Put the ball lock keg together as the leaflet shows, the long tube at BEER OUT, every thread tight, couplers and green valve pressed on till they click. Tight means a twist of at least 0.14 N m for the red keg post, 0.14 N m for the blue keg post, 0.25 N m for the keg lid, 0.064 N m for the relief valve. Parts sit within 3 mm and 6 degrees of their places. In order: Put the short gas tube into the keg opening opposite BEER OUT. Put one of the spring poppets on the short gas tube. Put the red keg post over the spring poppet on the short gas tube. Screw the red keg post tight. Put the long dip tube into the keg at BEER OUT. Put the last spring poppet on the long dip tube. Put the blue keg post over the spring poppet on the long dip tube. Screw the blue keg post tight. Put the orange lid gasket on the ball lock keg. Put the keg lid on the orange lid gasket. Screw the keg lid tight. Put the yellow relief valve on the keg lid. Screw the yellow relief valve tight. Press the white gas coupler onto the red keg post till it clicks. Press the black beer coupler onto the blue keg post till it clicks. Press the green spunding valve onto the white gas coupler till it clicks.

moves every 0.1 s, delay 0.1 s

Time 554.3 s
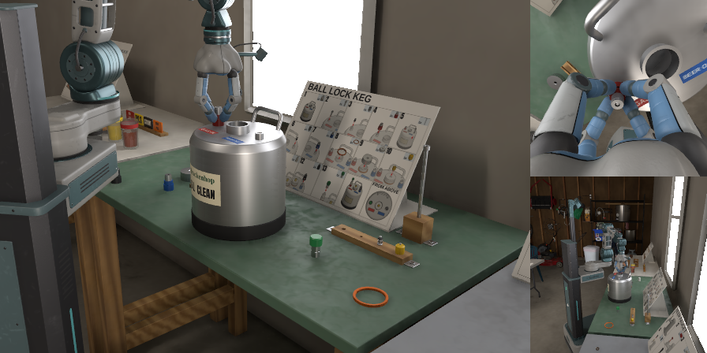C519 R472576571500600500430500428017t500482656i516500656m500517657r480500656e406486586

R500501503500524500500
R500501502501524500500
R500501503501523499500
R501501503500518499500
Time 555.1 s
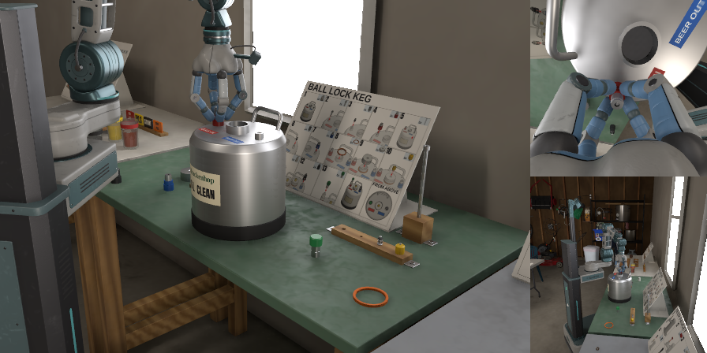C519 R472576571500600500404500472017t500482656i515500656m500517657r480500656e406486586

R501501503500509500500m499473483
R501501503500514499500t500515493m499473483
R501501502500519499500i477500486m499473483
R501501502500514500500m499473483
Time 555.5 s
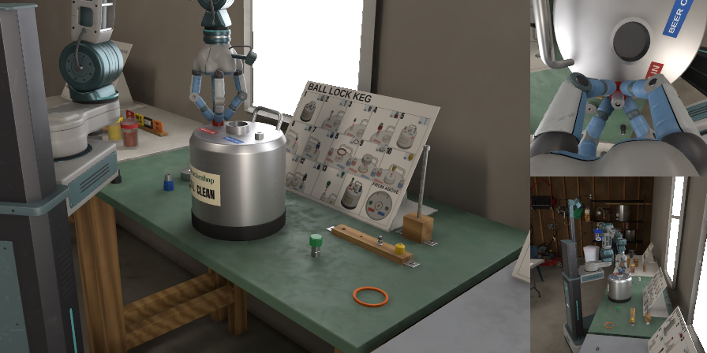C519 R472576571500600500401500489017t500482656i516500656m500518657r481500656e406486586

Ri476500485m499473483
Rm499473483
Rm499473483
R500500501500500500500m499473483
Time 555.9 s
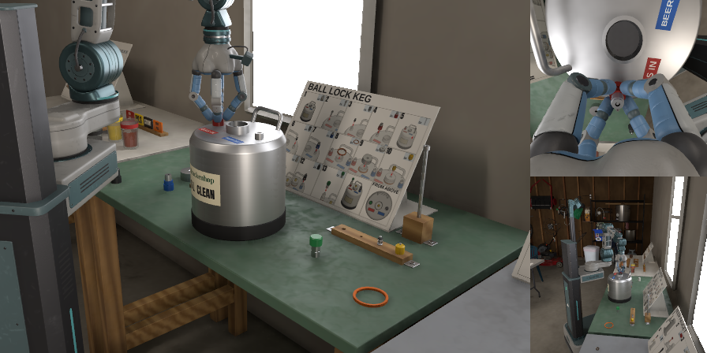C519 R472576571499600500400499498017t500482656i516500656m500517657r480500656e406486586

Rm499473483
Rm499472483
Ri476500486m499473483
R500500500500500500500m499473483
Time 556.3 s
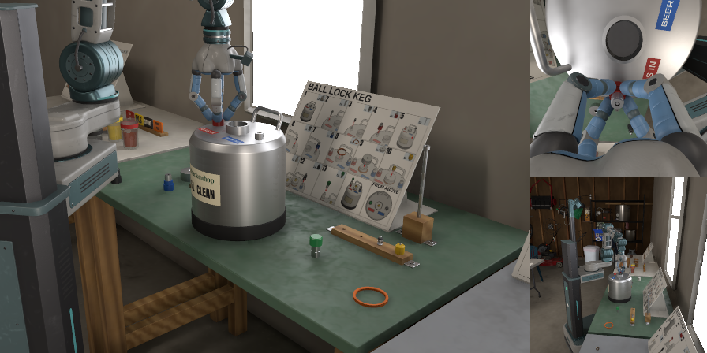C519 R471576571499600499400499497017t500481656i516500656m500517657r480500656e406486586

Rm499473483
Rm499473483
Ri477500486m499473483
Ri478500487m499474484r524500486
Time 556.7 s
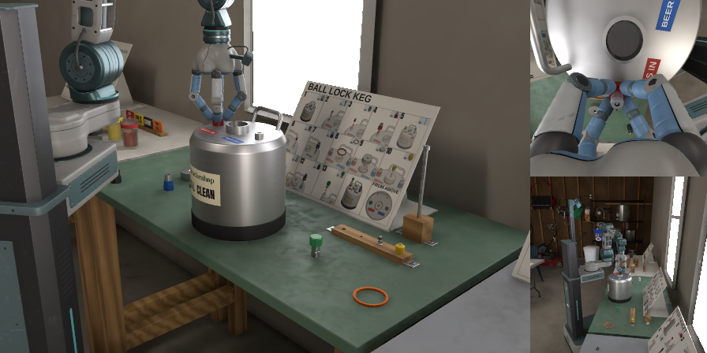C519 R471576571499600499400499496017t500481656i516500656m500517657r480500656e406486586

Rt500507496i489500494m499487493r512500494
Rt500499500i501500500m500501500r499500500
Rt500498500i502500500m500502500r498500500
Rt500496500i504500500m500504500r496500500
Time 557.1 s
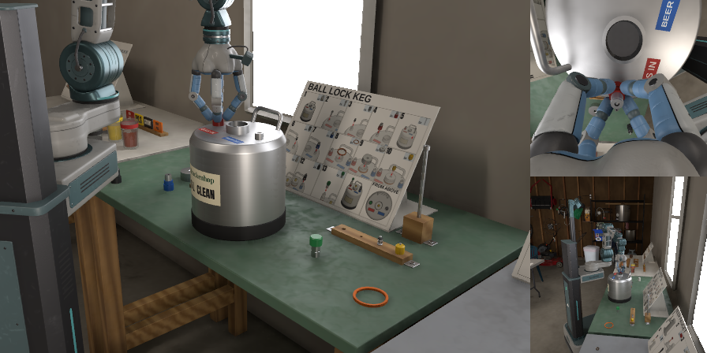C519 R471576571499600499400499496020t500480657i517500657m500518657r478500657e406486586

Rm500503500
Ri503500500m500503500
Rt500498500i504500500m500504500r500500501
Rt500498501i505500501r500500501
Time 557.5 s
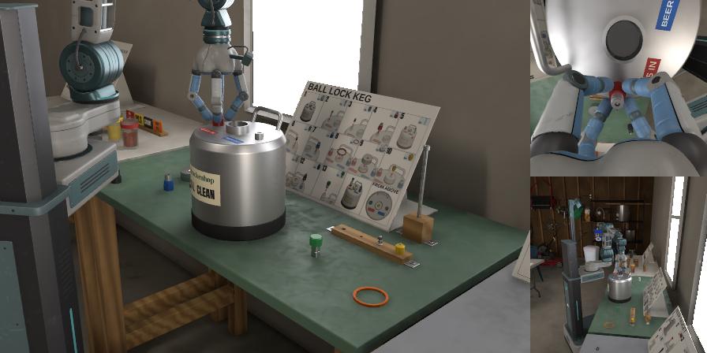C519 R471576571499600499400499497027t500477656i521500656m500522657r475500657e406486586

R501495501500501500500m500503501r500500501
R501487502501501499500m500502500r499500500
R501477502501501499500
R500470501i501500500m500501500
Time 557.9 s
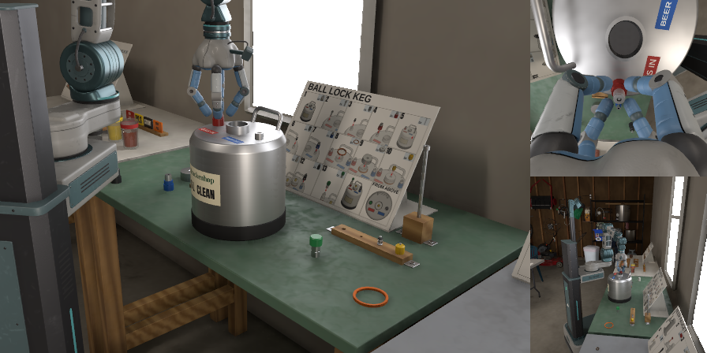C519 R472573572500600500400500498032t500475657i525500657m500525657r475500657e405486586

R501471500
R500479500
R500488500
R500495500
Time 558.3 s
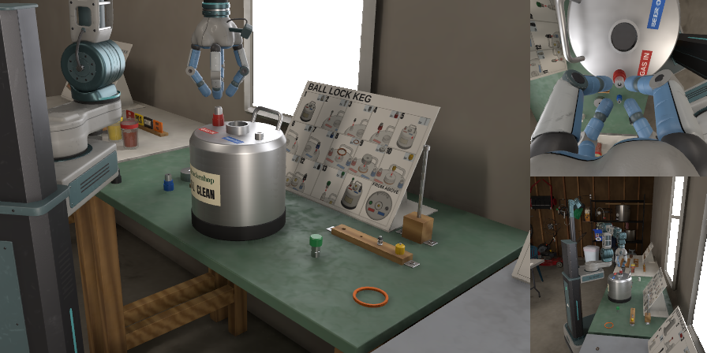C519 R472562572501600500400501498032t500475657i525500657m500526657r474500657e402485587

hold
Rt500499500
hold
B497500502
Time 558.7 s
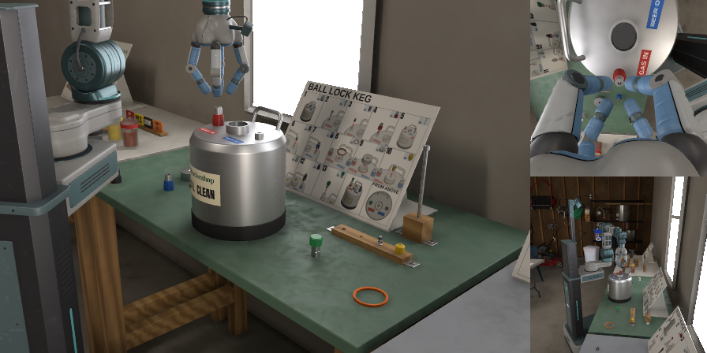C519 R472561572500600500400500498033t500474657i526500657m500526657r474500657e402485587

B490500507
R500500499 B479500515
B469499523
B460499530
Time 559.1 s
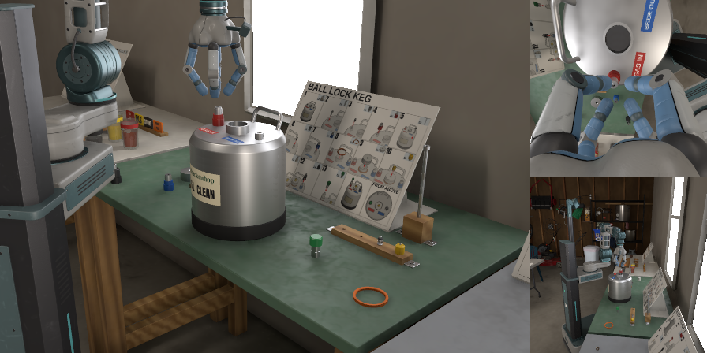C519 R470561568500600500400500496033t500474657i526500657m500526657r474500657e400485582

B452498535
B446498539
B440498541
R500500500 B436497543
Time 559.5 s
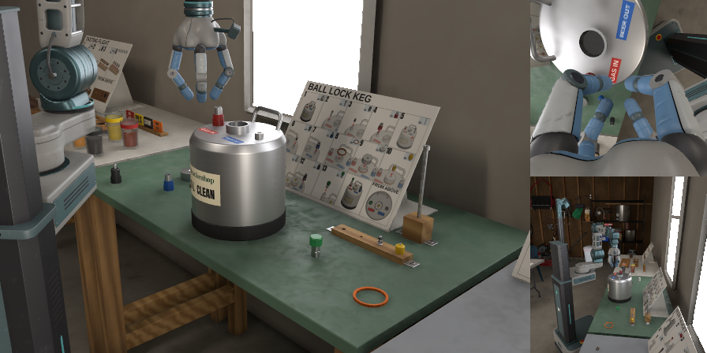C519 R463561556500600500401500485033t500474657i526500657m500526657r474500657e393485564

B434497546
B434497544
B436497542
B439497542
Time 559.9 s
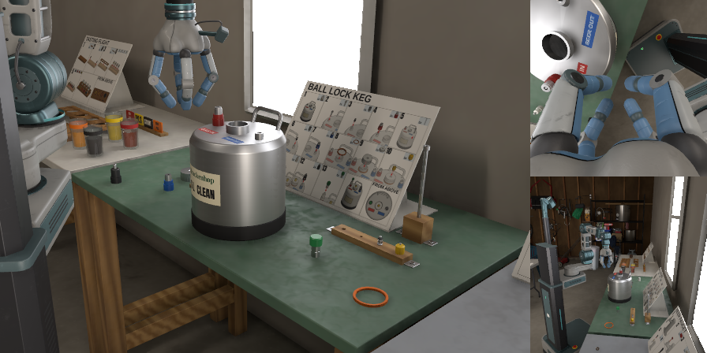C519 R457561538500600500404500471033t500474657i526500657m500526657r474500657e386485536

B443498538
B449498533
B457498529
B466499523
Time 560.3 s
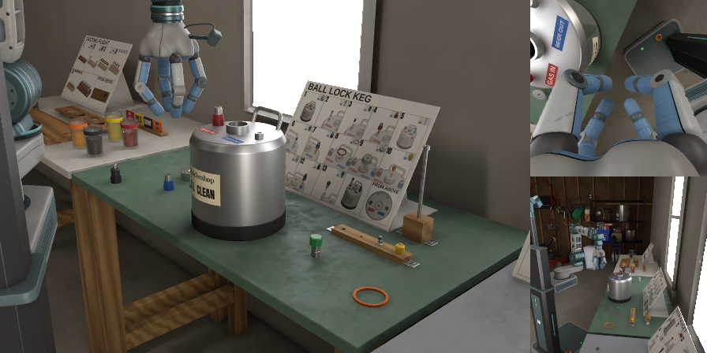C519 R453561522500600501408500460033t500474657i526500657m500526657r474500657e383485511

B475499514
B485499509
B495500502
B501500495
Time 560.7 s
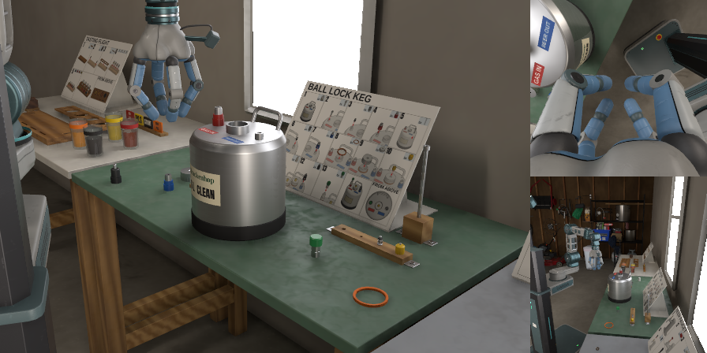C519 R453561516500600501410500456033t500474657i526500657m500526657r474500657e383485500

B504500488
B506499481
B508499474
R501500500 B509499468
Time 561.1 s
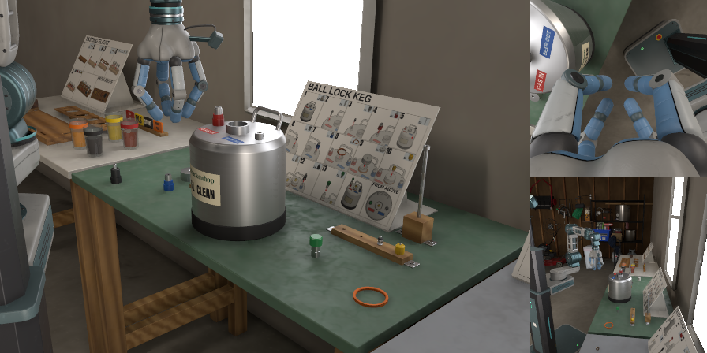C519 R456561515500600500408500460033t500474657i526500657m500526657r474500657e385485501

B511499462
B512499455
B514499449
B516499443
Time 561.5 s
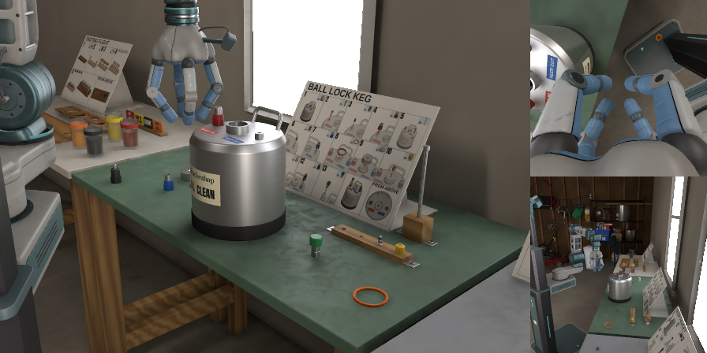C519 R463561510500600500404500473033t500474657i526500657m500526657r474500657e391485506

B517499438
B518498434
R500500499 B519498430
B520498428
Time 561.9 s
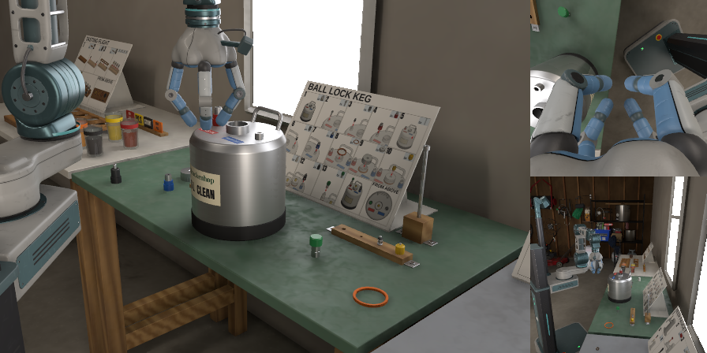C519 R474561501500600500400500493033t500474657i526500657m500526657r474500657e402485511

B520498425
B521498422
B522498420
B522498420
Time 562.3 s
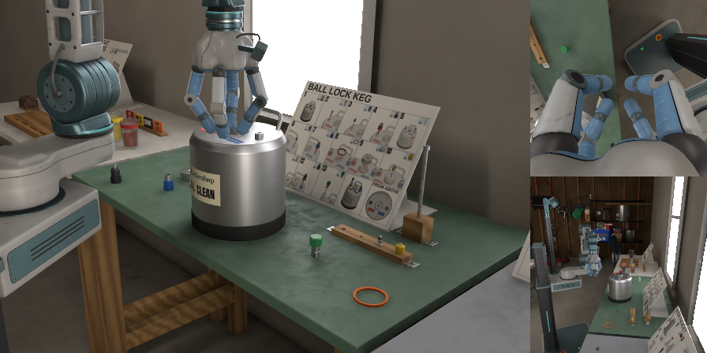C519 R482561490500600500401500513033t500474657i526500657m500526657r474500657e416485515

B522498420
R500500499 B521498420
B521498420
B521498422
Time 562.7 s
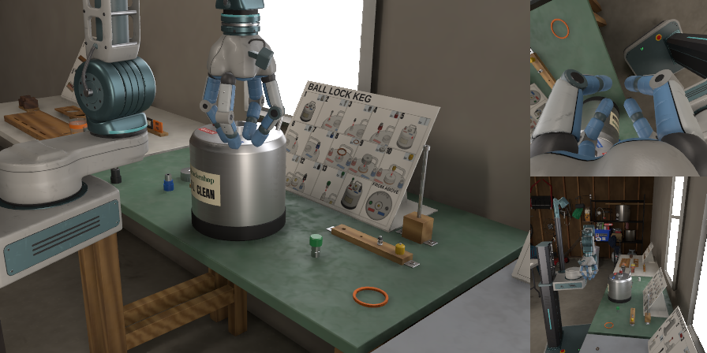C519 R490561475500600500407500538033t500474657i526500657m500526657r474500657e431485516

B520498425
B519498428
B519498431
B517498435
